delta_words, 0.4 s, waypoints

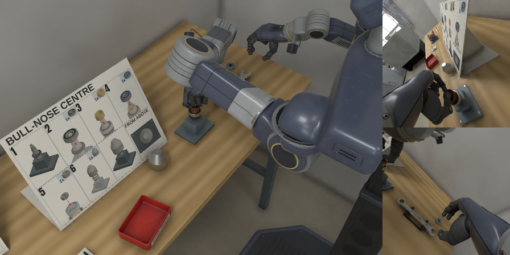R 224 925 1157, -20 96 19, -86 -27 44, 33, tips 15 23 125, 24 71 126, 6 70 125, -10 40 66, -21 40 59. L 12 960 953, 0 100 0, 58 0 81, 5, tips 17 -32 107, 18 -59 109, 6 -45 63, -10 -42 56, -22 -42 51. Base. Camera 1077, 0 75 67, 100 0 0

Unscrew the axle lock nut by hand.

R right 0 open 1t500500500i500500500m500500500r500500500l499500500 L right 1 near 1 cw 3 close 5t505479487i505523484m500501500r500500500l500500500 B500500500
